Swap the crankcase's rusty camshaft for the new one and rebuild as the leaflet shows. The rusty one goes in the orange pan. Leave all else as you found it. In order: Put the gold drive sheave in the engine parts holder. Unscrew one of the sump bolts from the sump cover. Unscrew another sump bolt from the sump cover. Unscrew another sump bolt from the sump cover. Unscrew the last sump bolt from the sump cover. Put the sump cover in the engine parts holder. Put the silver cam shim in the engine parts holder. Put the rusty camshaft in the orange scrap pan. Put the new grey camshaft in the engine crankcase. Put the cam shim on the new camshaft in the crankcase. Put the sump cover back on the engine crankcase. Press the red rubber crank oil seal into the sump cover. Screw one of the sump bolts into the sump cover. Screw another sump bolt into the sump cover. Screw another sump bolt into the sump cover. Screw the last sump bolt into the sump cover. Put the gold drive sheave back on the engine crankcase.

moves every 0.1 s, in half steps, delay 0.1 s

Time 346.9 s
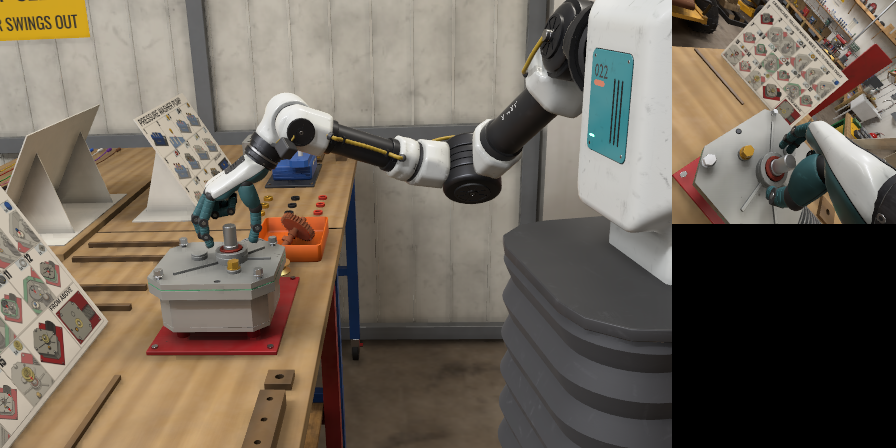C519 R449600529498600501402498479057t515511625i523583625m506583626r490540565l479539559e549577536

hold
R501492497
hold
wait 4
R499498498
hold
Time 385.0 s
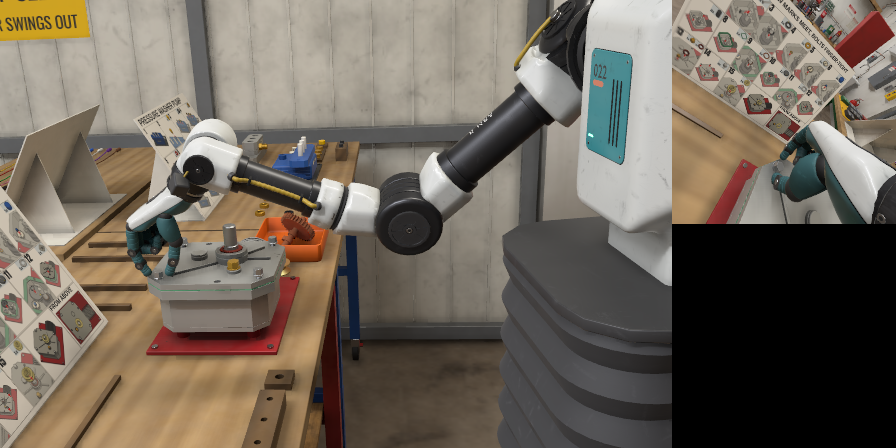C519 R422608512500600508400500502011t514529624i515566625m506544573r490539565l479540558e521583495

R509498496536386516500l501499501
R511500499527388518500
R510500502518388518500
R508498503509402514500
R505494502504420509500
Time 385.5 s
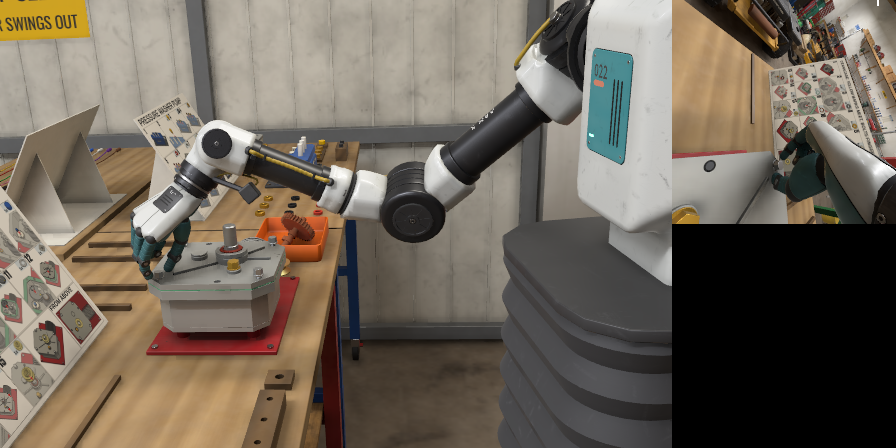C519 R422608512471593522440501420011t514529624i515566625m506544574r490540566l479539560e523581506

R504496500502450504500
hold
R504496498
hold
hold
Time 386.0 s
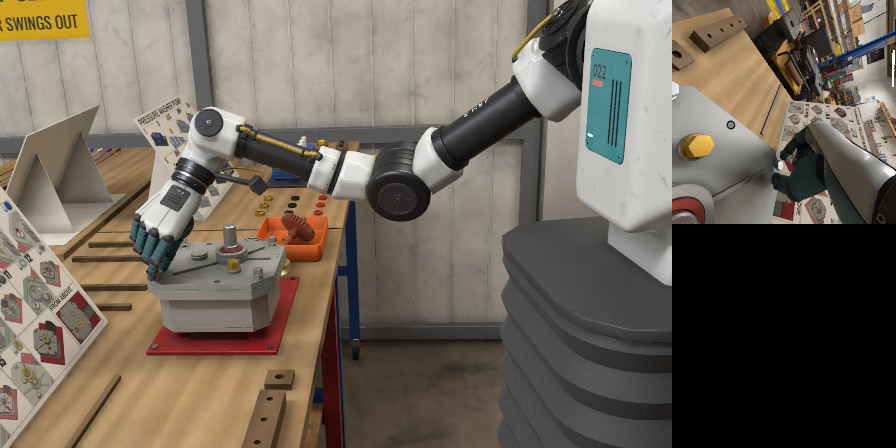C519 R422608512461591511474501403011t514529624i515566625m506544574r490540566l479539560e520575510

R504496498499502498500t501504500i501496500
hold
R501498497500504500500t500504500i500496500
Rt500504500i500496500
R503496496500504500500t500504500i500496500
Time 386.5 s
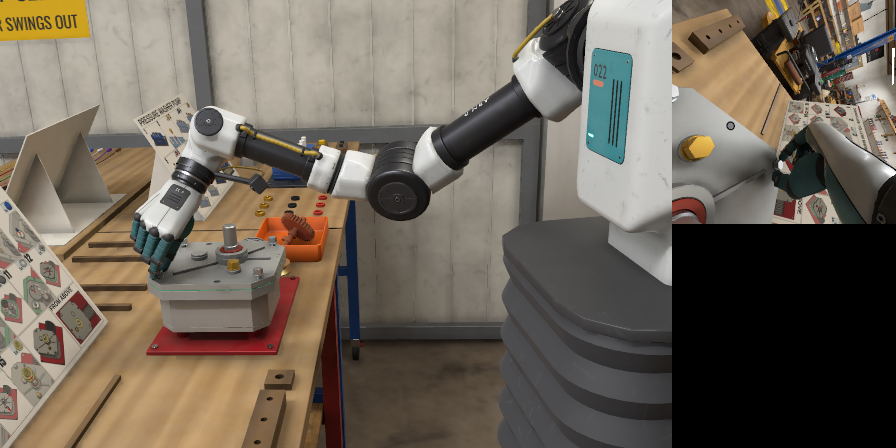C519 R422608512462592511472500404005t515533624i516562625m506544574r490540566l479539560e520575510

R504496498500504500500t500504500i499500500
R504496498500508500500t500501500i500499500
R503496496500516500500t500505498i501492498m500500499l500500499
R502496495498538496500t501511496i502485495m500500497r500500497l500500498
R499496494497562493500t502516494i503482493l501500497
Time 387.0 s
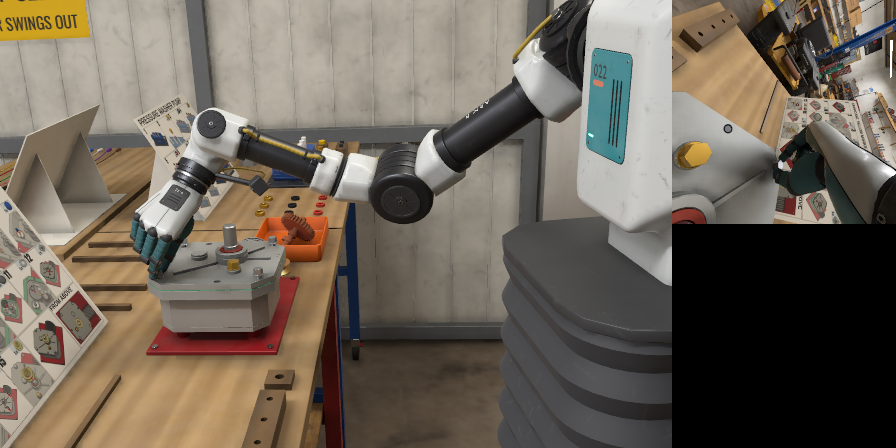C519 R422608512462592514466500406002t515536624i515561626m506544574r490540566l479539560e521576510

R497496495492588488500m500500497r500500497
R496494497486604485500i503483494m500500497r500500497l501500497
R496494500474614483500m500500497r500500497
R496494502468616484500m500500497r500500497l500500498
R498494505460616490500m500500497r500500497l500500498
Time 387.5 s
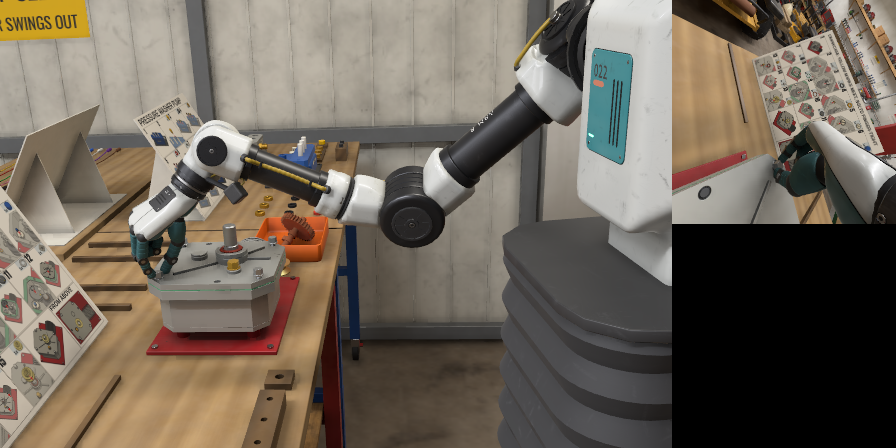C519 R422608512487597522413500451000t515537624i516559625m506544569r491540561l480539555e522583500

R501496506456616497500
R503496507454614506500m500500497r499501498l500501498
R507496505459610515500
R508496503464610522500t502516494m500500497
R509498500470614525500m500501498r500501499l500501499
